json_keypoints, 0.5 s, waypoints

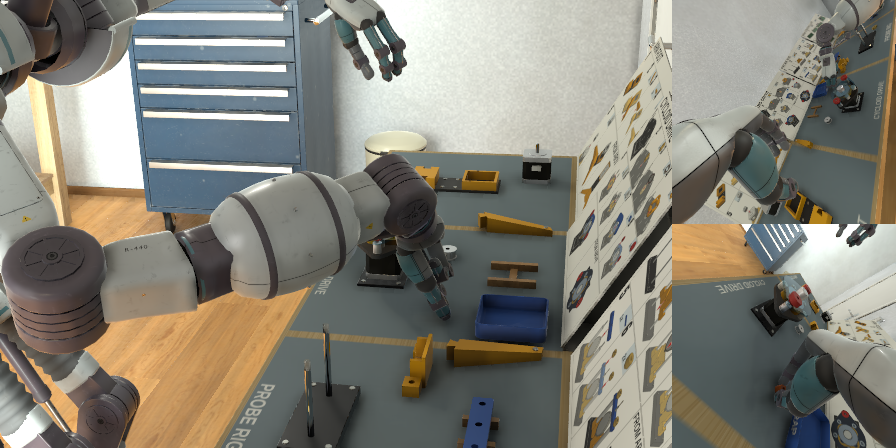R 790 -134 22, 34 4 -94, -10 100 0, 0, tips 22 43 153, 24 72 155, 9 54 81. L 615 338 262, 32 7 -94, -73 65 -20, 50, tips 22 -23 153, 33 -93 155, 9 -93 155. Base. Camera 950 -1467 691, -21 90 -37, 98 22 -4
{"right": {"points": [749.0, -138.7, 134.5, 791.3, -144.1, 21.9, 789.3, -124.2, 22.0], "thumb": [21.6, 42.7, 152.8], "index": [24.1, 72.0, 155.1], "middle": [8.9, 53.8, 81.1]}, "left": {"points": [576.1, 329.3, 375.2, 589.5, 360.5, 255.0, 640.3, 315.0, 269.0], "thumb": [21.7, -23.0, 152.8], "index": [33.4, -93.0, 154.6], "middle": [9.0, -93.1, 154.5]}, "base": [0.0, 0.0, 0.000]}

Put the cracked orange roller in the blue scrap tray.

{"right": {"points": [749.6, -139.7, 151.9, 791.9, -145.3, 39.3, 789.9, -125.4, 39.4], "thumb": [21.6, 45.8, 151.8], "index": [24.1, 68.0, 154.1], "middle": [8.9, 55.7, 80.5]}, "left": {"points": [576.4, 329.2, 375.1, 589.8, 360.4, 254.9, 640.5, 315.0, 268.8], "thumb": [21.5, -22.8, 152.8], "index": [33.4, -92.3, 154.5], "middle": [8.9, -92.9, 154.3]}}
